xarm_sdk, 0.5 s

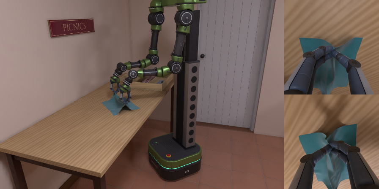R 547 -161 85, 2 0 -100, -100 0 -2, 0, tips 0 -8 144, 12 4 146, -12 4 146. L 553 115 81, 2 0 -100, 100 0 2, 0, tips 0 6 146, 12 -5 146, -12 -6 147. Base. Camera 1088 1643 726, -38 -86 -34, -91 42 -3
right.set_servo_cartesian([546.9, -160.7, 85.4, -179.0, 0.0, -90.2])
right.set_gripper_position(0)
right.move_thumb(0.0, -7.7, 144.3)
right.move_index(11.5, 4.1, 145.9)
right.move_middle(-11.5, 3.7, 145.8)
left.set_servo_cartesian([553.0, 115.1, 80.7, 179.1, -0.1, 90.1])
left.set_gripper_position(0)
left.move_thumb(0.0, 6.1, 146.0)
left.move_index(11.5, -5.1, 146.4)
left.move_middle(-11.5, -5.6, 147.2)
base.move(0.0, 0.0, 0.0)

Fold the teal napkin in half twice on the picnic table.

right.set_servo_cartesian([555.2, -160.4, 155.0, -175.9, -0.3, -90.2])
right.move_thumb(0.0, 4.5, 138.5)
right.move_index(11.5, -6.1, 141.0)
right.move_middle(-11.5, -6.8, 140.9)
left.set_servo_cartesian([556.6, 114.6, 152.7, 176.2, -0.3, 90.1])
left.move_thumb(0.0, -10.4, 137.6)
left.move_index(11.5, 6.9, 141.4)
left.move_middle(-11.5, 7.6, 141.4)
base.move(0.1, 0.1, 0.0)
